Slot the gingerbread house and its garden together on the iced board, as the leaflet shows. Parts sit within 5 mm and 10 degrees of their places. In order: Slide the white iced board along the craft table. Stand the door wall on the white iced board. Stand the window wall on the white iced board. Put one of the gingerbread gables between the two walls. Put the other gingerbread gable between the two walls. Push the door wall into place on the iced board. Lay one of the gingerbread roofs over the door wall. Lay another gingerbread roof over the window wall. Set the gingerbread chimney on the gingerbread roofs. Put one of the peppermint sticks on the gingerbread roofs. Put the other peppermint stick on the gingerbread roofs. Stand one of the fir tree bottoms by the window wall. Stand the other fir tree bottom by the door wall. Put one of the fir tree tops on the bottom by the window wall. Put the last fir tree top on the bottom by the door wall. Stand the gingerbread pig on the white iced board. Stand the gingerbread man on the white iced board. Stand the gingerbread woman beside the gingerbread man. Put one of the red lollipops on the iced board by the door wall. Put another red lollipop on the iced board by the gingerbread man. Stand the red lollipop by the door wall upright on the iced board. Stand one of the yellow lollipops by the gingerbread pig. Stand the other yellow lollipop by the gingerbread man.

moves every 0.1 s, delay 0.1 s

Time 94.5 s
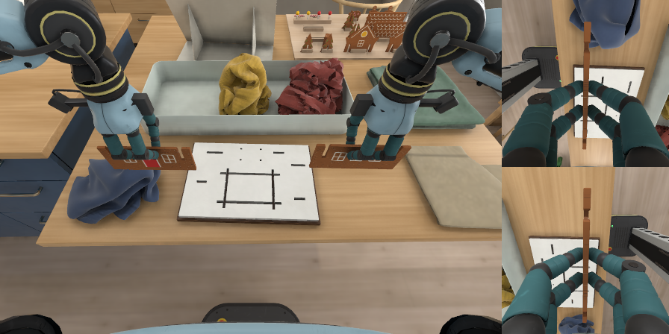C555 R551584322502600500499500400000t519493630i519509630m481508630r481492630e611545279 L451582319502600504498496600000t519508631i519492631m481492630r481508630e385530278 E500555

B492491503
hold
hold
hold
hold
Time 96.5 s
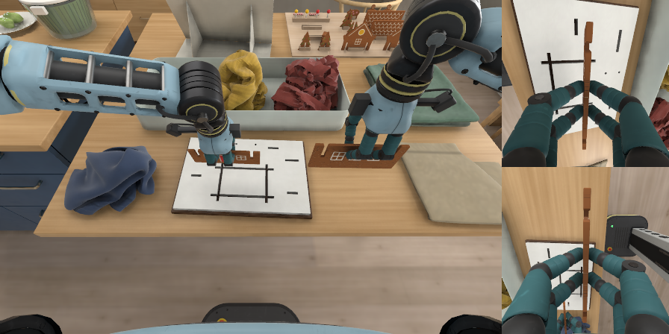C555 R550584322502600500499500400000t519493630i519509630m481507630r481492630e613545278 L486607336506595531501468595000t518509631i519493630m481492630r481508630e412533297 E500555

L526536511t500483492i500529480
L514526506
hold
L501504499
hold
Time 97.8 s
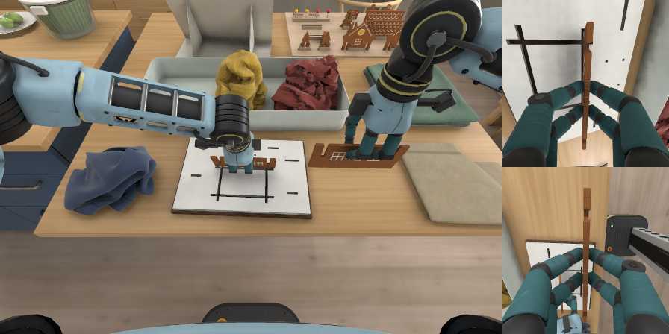C555 R550584322502600500499500400000t519493630i519509630m481507630r481492630e613545278 L495619340508593537501463593000t518509631i519493630m481492630r481508631e422540302 E500555

L499502499501500499500
L499504499502499499500
L499506499503499499500
L499506499504499500500
L499506499503499500500
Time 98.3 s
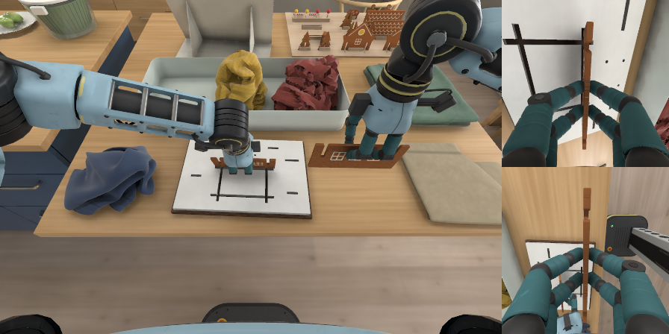C555 R550584322502600500499500400000t519493630i519509630m481507630r481492630e613545278 L495620340508592539500461592000t518509631i519493630m481492630r481508631e422541302 E500555

L499506499
L499504499
L499503498
L499501499497500500500
L499500502493500501500
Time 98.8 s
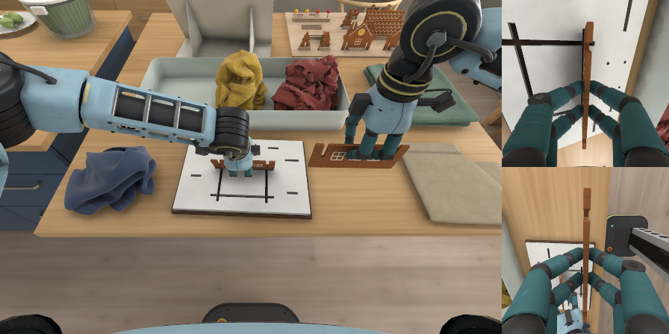C555 R550584322502600500499500400000t519493630i519509630m481507630r481492630e613545278 L495622340508591541499459591000t518509631i519493630m481492630r481508631e423542303 E500555

L498499506487500501500
L498498511482500501500
L497498513479500500500
L496499514479500500500
L497500510484500501500
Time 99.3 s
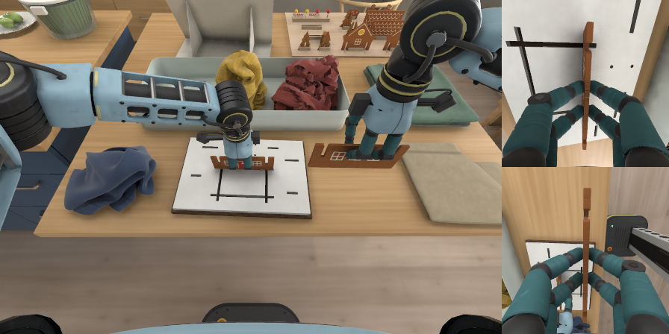C555 R550584322502600500499500400000t519493630i519509630m481507630r481492630e613545278 L494622344506598520499480598000t518509631i519493630m481493630r481508631e425544303 E500555

L499502506490500502500i500527482m500528481
L500503502496500503500
L500504500
L500504499500500502500
L500504499
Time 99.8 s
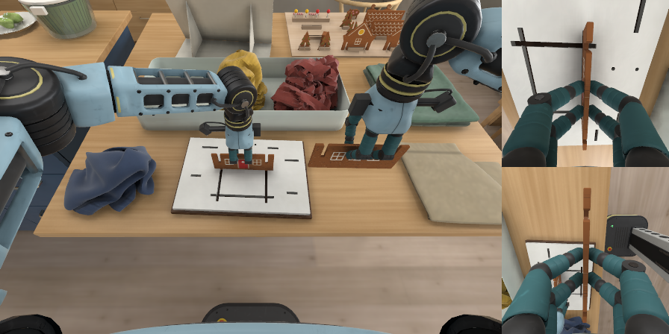C555 R550584322502600500499500400000t519493630i519509630m481507630r481492630e613545278 L494623346504600508500492600000t518509631i519493630m481493630r481508631e430548305 E500555

hold
hold
hold
Rt500515492m501471480r501528482 Lt500486493i500521488m500522487r500476486
L498499500t500495498i500507497m500508497r500491496
L498497500t500501500i500499500m500499500r500501500
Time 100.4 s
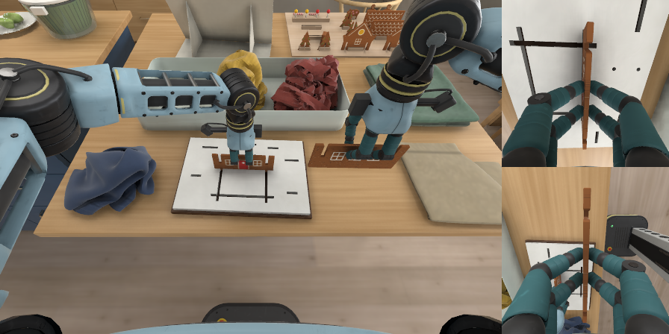C555 R550584322502600500499500400000t519493630i519509630m481508630r481492630e613545278 L495624346503600508500492600000t518509631i519493630m481492630r481508631e431548305 E500555

R496500499 L498493499t500503500i500497500m500497500r500503500
R481508502497500500500 L496478497t500505500i500495500m500495500r500505500e496487499
R464518504494500501500 L492462494t500514499i500486500m500486500r500514499e490477497
R450526506491501501500 L478454485t500512500r500512500
R445529507490501501500 L463455477499499500500t500507499m500491500r500508500
